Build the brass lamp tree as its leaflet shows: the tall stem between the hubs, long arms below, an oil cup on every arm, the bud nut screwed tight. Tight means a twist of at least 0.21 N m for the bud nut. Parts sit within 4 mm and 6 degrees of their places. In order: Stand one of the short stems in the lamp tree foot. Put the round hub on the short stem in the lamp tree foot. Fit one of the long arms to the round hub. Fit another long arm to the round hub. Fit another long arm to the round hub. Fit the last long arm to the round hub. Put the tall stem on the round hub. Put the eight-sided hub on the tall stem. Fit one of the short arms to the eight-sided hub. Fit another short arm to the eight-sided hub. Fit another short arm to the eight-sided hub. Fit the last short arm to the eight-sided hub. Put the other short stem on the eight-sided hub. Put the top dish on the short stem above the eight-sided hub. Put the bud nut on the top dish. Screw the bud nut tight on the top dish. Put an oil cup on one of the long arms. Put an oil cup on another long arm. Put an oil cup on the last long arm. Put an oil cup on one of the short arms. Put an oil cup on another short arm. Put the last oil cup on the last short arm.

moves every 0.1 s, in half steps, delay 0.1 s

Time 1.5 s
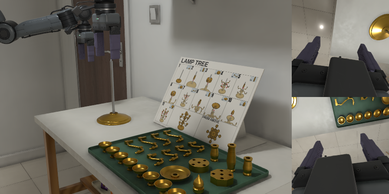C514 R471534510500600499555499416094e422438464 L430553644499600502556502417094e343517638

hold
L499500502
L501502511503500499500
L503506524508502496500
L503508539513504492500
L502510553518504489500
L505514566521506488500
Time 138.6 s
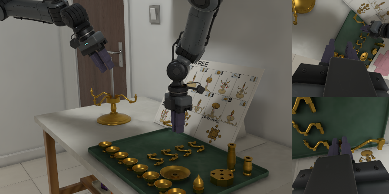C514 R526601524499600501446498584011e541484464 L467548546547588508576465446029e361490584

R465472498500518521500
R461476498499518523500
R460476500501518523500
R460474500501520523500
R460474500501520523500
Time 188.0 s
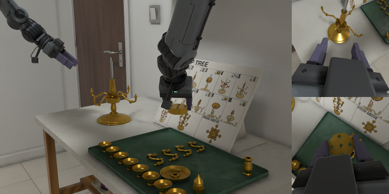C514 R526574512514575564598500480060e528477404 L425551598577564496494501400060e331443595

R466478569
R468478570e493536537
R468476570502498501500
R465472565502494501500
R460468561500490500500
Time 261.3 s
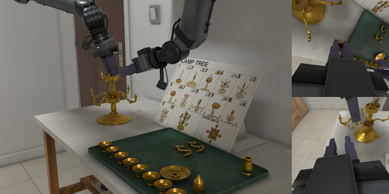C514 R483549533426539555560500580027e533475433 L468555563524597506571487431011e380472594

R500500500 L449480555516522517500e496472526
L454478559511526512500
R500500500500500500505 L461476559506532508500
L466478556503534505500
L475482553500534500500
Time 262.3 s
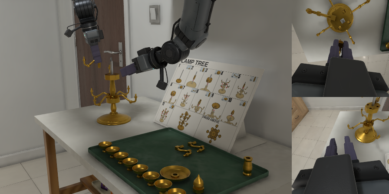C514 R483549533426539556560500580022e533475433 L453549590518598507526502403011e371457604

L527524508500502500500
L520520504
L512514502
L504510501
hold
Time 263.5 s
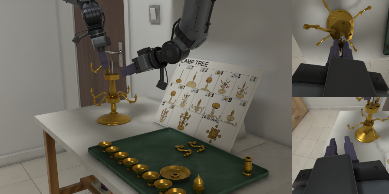C514 R483549533426539555560500580022e533475433 L459555592518598507524502403011e376460603

L500504500
L498504499
L500504500
L500504500
L500504500
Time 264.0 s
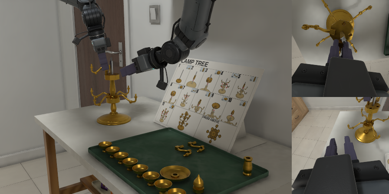C514 R483549533426539555560500580022e533475433 L459556592519598507524502403011e376461603

L500504500
L500504500
L500504500
L499504502
L499504502
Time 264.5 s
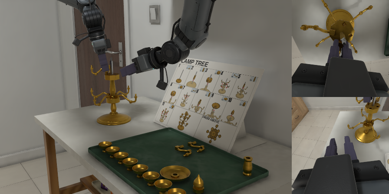C514 R483549533426539555560500580022e533475433 L459557592518598507524502403011e376461603

L500504500
L500504500
L500504500
L500504500
L499504502
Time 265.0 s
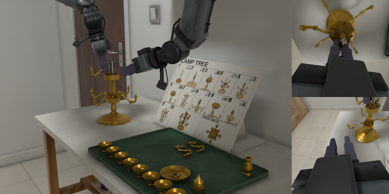C514 R483549533426539555560500580022e533475433 L459559592518598507524502403011e376462602

L499504502
L500504500
L500504500
L500504500
L500504500
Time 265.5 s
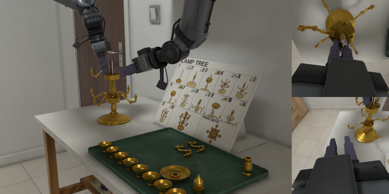C514 R483549533426539555560500580022e533475433 L459560592518598507524502403011e376462602

L499504502
L499506502
L500500500
hold
hold
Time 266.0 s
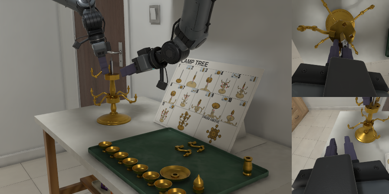C514 R483549533426539555560500580022e533475433 L459560592519598507524502403011e376462602

hold
hold
hold
L500500500500500500514
L500500500500500500510
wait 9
R503502499501498498500 L500498500
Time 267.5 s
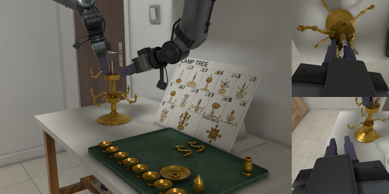C514 R483549533426539555560500580022e533475433 L459560592518598507524502403021e376462602

R509508492500494494500 L498490499
R514512488499490489500 L497482501
R520518483499486483500 L496476499
R526526479500484479500 L495470496
R529528475501482477500 L492466491500496500500
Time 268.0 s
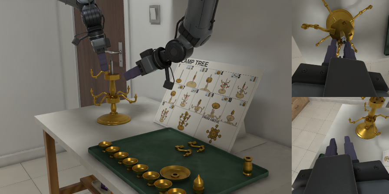C514 R486553530426547549552494585022e535474434 L458556592519598507524502403021e375461603

R529530473499480477500 L488464484501490498500
R529528473499478477500 L483466474501484498500
R529528473499478477500 L481468467500482500500
R529528473499480477500 L485474468500484500500
R529528473499480477500 L488482477501486498500
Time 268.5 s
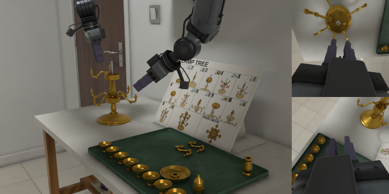C514 R495562522431564533530484594022e541469439 L454545585519598510537502407021e370459603

R531530474499480477500 L492490487500492500500
R533528475499480477500 L497496495500496500500
R533526475499480475500 L501498498
R531528474499480475500
R531528474499480477500
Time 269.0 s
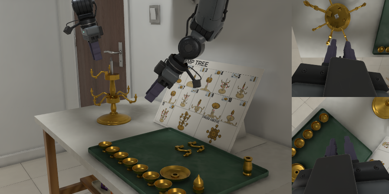C514 R503569515441578521510480598022e543467441 L453544583519598511541502409021e369459603

R532528477499480477500
R531528476499480477500
R531526476499480477500
R533526475499480477500
R534526477499480475500
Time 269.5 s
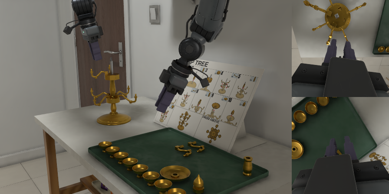C514 R513577507459591510484482597022e545465443 L453544583519598511541502409021e369459603

R532526477499480475500
R532526477499480477500
R535526475499480477500
R535526475499480477500
R533526475499480477500
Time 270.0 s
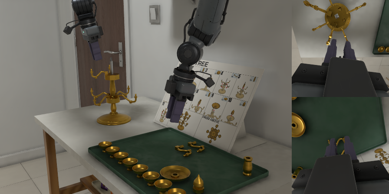C514 R521584501478597503464488592022e546465443 L453544583519598511541502409021e369459603

R534526477501480475500
R532530478501482477500
R527534481500484481500
R518544489500488487500 L500500500
R511556491500494492500
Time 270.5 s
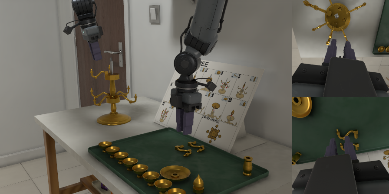C514 R530595495498600501446498584022e544467444 L453544583519598511541502409021e370459603

R505556497
R502550501501500498500
R500538500
R500528500
R500522500
